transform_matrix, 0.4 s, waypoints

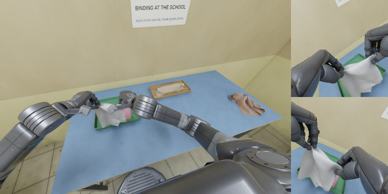R 421 11 262, 26 36 -90, 95 5 30, 0, tips 16 36 125, 21 52 126, 4 49 126, -13 47 122, -28 49 109. L 431 123 290, 27 -25 -93, -93 19 -33, 1, tips 13 -39 124, 21 -52 126, 4 -57 124, -12 -59 121, -27 -49 109. Base. Camera 69 -21 673, 66 -19 -72, -27 -96 0
right matrix: -0.147 0.954 0.260 0.421 0.932 0.045 0.360 0.011 0.332 0.295 -0.896 0.262; gripper: 0.000; thumb: 0.016 0.036 0.125; index: 0.021 0.052 0.126; middle: 0.004 0.049 0.126; ring: -0.013 0.047 0.122; little: -0.028 0.049 0.109
left matrix: -0.259 -0.926 0.274 0.431 -0.949 0.190 -0.253 0.123 0.182 -0.326 -0.928 0.290; gripper: 0.001; thumb: 0.013 -0.039 0.124; index: 0.021 -0.052 0.126; middle: 0.004 -0.057 0.124; ring: -0.012 -0.059 0.121; little: -0.027 -0.049 0.109
base: 0.000 0.000 0.000

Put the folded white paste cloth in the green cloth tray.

right matrix: -0.235 0.932 0.277 0.422 0.947 0.155 0.280 0.006 0.218 0.328 -0.919 0.277; thumb: 0.018 0.061 0.116; index: 0.020 0.037 0.120; middle: 0.005 0.042 0.122
left matrix: -0.261 -0.923 0.282 0.425 -0.948 0.189 -0.256 0.124 0.183 -0.334 -0.925 0.288; gripper: 0.000; thumb: 0.017 -0.056 0.118; index: 0.020 -0.038 0.120; middle: 0.005 -0.056 0.123
